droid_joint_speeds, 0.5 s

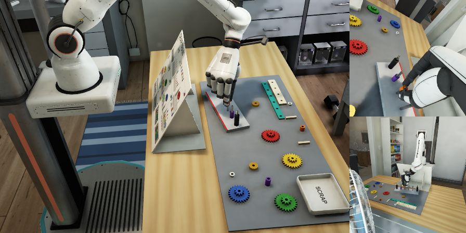R joints -12 47 88 -57 89 120, 603 -13 75, -2 -4 -100, -47 -88 5, 2, tips 22 49 178, 23 80 179, 9 63 94, -14 59 84, -30 58 76. Torso joints 586. Base. Camera 427 -1044 842, -2 78 -63, 100 -3 -7

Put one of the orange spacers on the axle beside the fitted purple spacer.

[0.00, 0.04, 0.00, 0.01, -0.04, 0.04, 1.00, 0.000, 0.000, 0.000, 0.000, 0.000, 0.000, 0.000, 0.000, 0.000, 0.000, 0.000, 0.000, 0.000, 0.000, 0.000, 0.000, 0.000, 0.000, 0.000]
